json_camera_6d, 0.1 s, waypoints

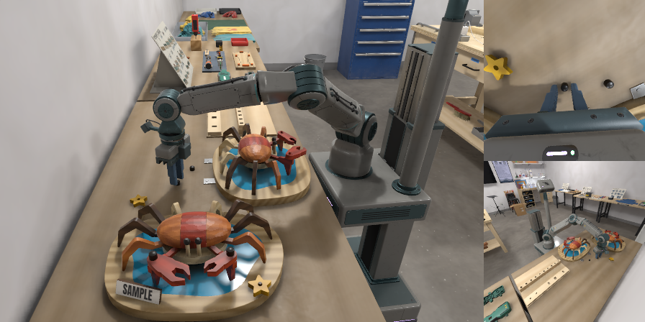R -189 48 1048, 0 86 50, 37 -47 80, 25. Base. Camera 593, 0 -86 -50
{"arm": {"position": [-0.189, 0.048, 1.048], "rotation": [-0.928, -0.190, 0.321, 0.373, -0.467, 0.801], "gripper": 0.025}, "base": [0.000, 0.000, 0.000]}

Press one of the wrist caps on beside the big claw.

{"arm": {"position": [-0.189, 0.056, 1.053], "rotation": [-0.925, -0.193, 0.329, 0.381, -0.466, 0.799], "gripper": 0.025}, "base": [0.001, 0.000, 0.000]}
